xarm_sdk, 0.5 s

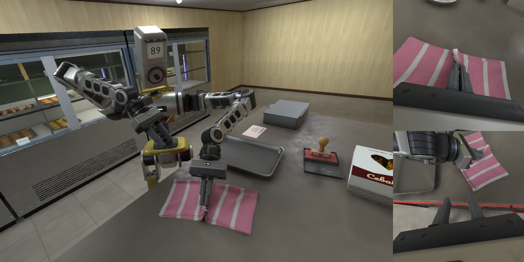R 451 75 130, 35 56 -75, 85 -52 0, 36. L 643 185 17, 76 -26 -59, -32 -95 0, 3. Camera 1039 165 445, -90 4 -44, 8 99 -8
right.set_servo_cartesian([451.0, 74.7, 129.6, 179.9, -41.1, 58.4])
right.set_gripper_position(276)
left.set_servo_cartesian([642.5, 185.0, 16.9, 179.7, -53.6, -18.4])
left.set_gripper_position(23)

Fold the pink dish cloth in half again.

right.set_servo_cartesian([451.5, 75.0, 129.3, 180.0, -41.1, 58.3])
left.set_servo_cartesian([640.9, 182.8, 86.2, 179.7, -53.0, -18.3])
left.set_gripper_position(0)
